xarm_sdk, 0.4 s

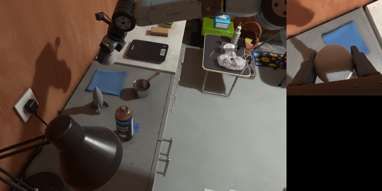R 423 879 988, 10 45 -89, 98 -22 0, 67. Camera -231 579 1529, 65 14 -74, 23 -97 2
arm.set_servo_cartesian([423.5, 879.1, 988.2, 179.9, -27.5, 77.3])
arm.set_gripper_position(603)

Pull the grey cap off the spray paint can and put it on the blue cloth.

arm.set_servo_cartesian([463.5, 903.8, 900.4, 180.3, -27.9, 70.8])
arm.set_gripper_position(514)
